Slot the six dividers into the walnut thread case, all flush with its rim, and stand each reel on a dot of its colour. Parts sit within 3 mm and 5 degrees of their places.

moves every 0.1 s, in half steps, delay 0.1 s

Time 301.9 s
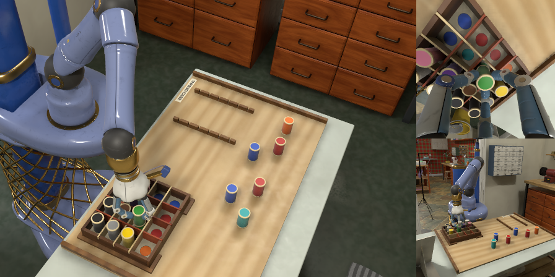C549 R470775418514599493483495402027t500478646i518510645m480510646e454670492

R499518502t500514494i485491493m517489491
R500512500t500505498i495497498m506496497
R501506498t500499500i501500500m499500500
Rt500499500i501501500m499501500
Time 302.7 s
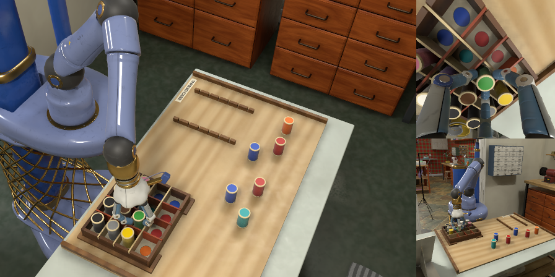C549 R470780418514599492483495402033t500475646i520512646m478512646e456672490

Rt500497500
Rt500497500
R498498499
R497496501t500497501
R498490499t500500501
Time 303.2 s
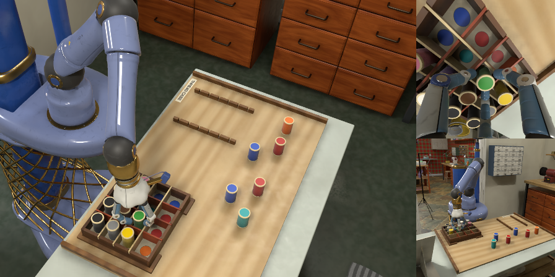C549 R469780418514599492483495402037t500472646i522512646m476513646e456672490

R500482500i502501500m499501500
R502470501
R508460502t500499500i503502500m499502500
R546462507502500501500t500498500
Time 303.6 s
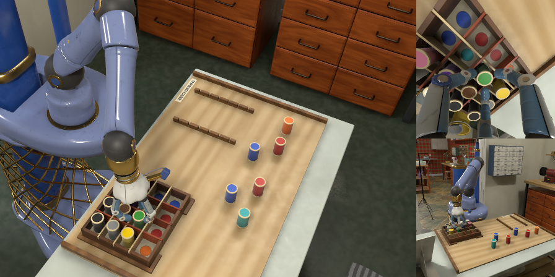C549 R470774418514599492483495402039t500472646i523513646m475514646e454670492

R590472508503500503500e540520519
R618484512503500505500i501501500e560538516
R627494512504500508500i501501500
R629500511506500508500i501500500
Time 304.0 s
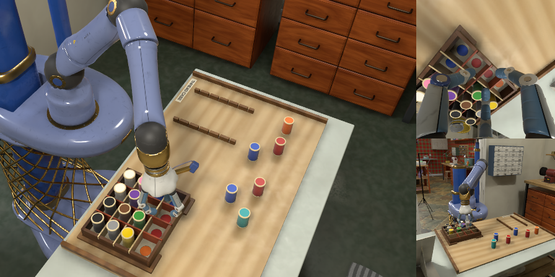C549 R490769420511599494483496401043t500470646i525515646m475515646e461674496

R630502509506500508500
R632502510504500508500
R632500510504500508500i500500501
R624502507504500506500
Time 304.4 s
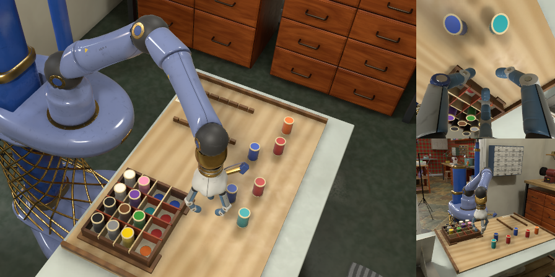C549 R518769422503600498483499401043t500470646i526515646m475515646e475688493

R616508506503498503500
R581514503
R542518501
R519514500501500496500
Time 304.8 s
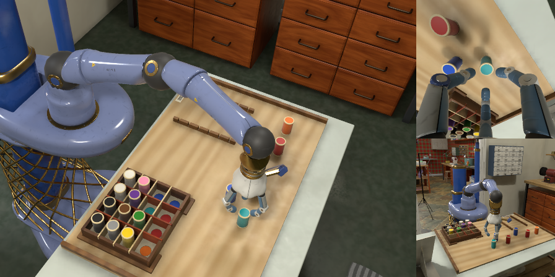C549 R539771423499600500484500401043t500470646i526515647m475515646e482708481

R507510498
hold
hold
hold
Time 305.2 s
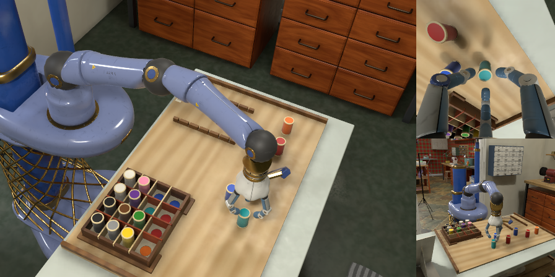C549 R541773423500600500484500401043t500470646i526515647m475515646e482711479

hold
R496512499
R492524498
R494528498
R496526499t500502500i497499499m501499500
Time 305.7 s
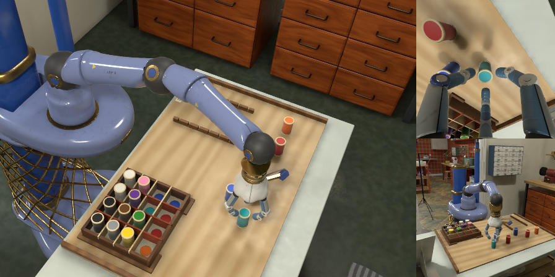C549 R540776423500600500484500401043t500470646i526515647m475515646e482710480

R498520499t500505500i495497499m503498500
R500512500i495498500
R500506500t500505500i496498500m503498500
Rt500505500i496498500m503498500
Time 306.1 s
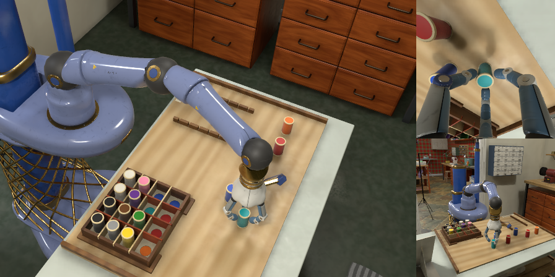C549 R539780423500600500484500401036t500474646i522513646m477513646e483711481

Ri497498500m503498500
Rt500499500i501500500m503498500
Rt500509496i489493494m510494495
Rt500518492i479487488m520488489
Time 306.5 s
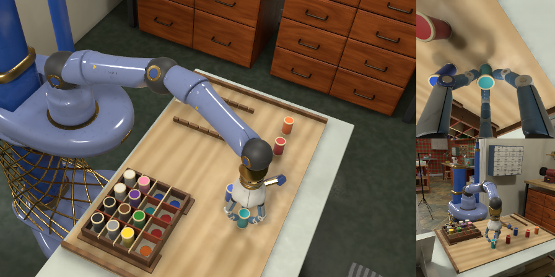C549 R539780423500600500484500401031t500477647i520512647m479512647e483711481

Rt500516493i481489490m517490491
Rt500513494i484491492m515492493
R500496500t500512495i485492493m514492493
R500484500i486492493
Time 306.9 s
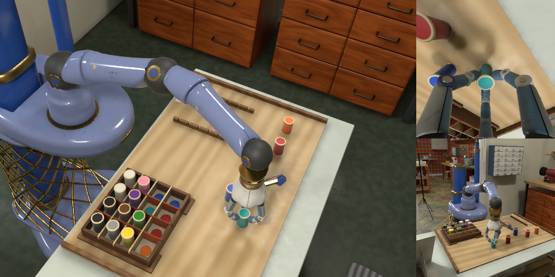C549 R539780423500600500484500401027t500479646i519511646m480511646e483711481

R500468500t500511495m513492494
R500438500
R493416502
R459422503e486444529
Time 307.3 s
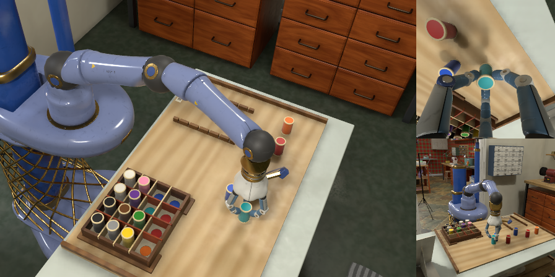C549 R539770423500600500484500401028t500479646i519511646m480511646e482709480

R422444508t500513494i483490492m516491492
R397466512t500512495i486491493m514492493
R382486512t500513494i484490492m516491492
R379498511t500515493i482489490m518490490
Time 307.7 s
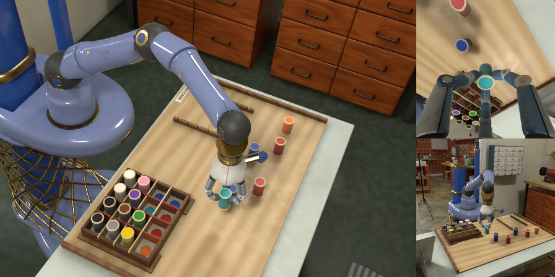C549 R522760425501600500484500401028t500479646i519511646m480511646e477692490

R378500513i481489490m518489490
R378500513e451444532
R379500509e451452526
R384502506
